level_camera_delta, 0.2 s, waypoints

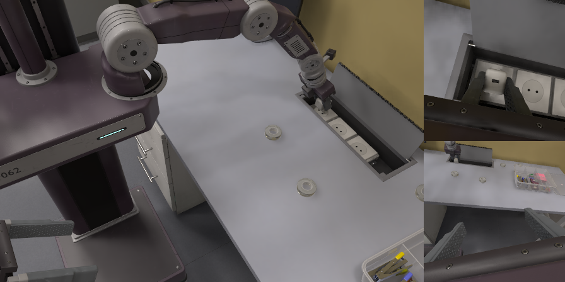R -213 566 243, 77 55 32, 56 -32 -77, 110. L 370 876 888, 40 89 22, 49 0 -87, 35. Camera 1620, 0 77 64, 100 0 0

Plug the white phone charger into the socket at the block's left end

R500500500500500500500 L500508500501501499490
